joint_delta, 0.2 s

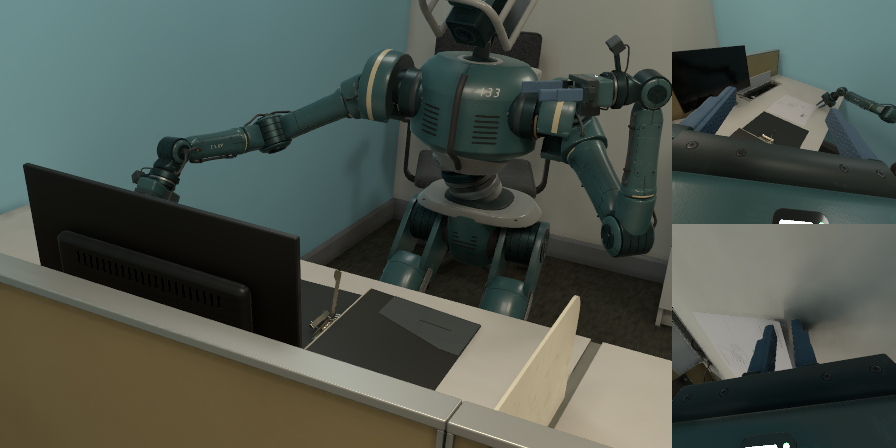R joints 9 59 2 76 -114 60 75, 501 -578 761, 57 0 -82, -82 0 -57, 20. L joints 48 35 21 121 -81 89 -10, 400 234 1209, 51 -86 -7, -86 -50 -11, 110. Torso joints 305. Camera 2039 659 1566, -84 -41 -36, -46 88 7

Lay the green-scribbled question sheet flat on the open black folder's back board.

R503497496495498497497499 L501500498500499500500500
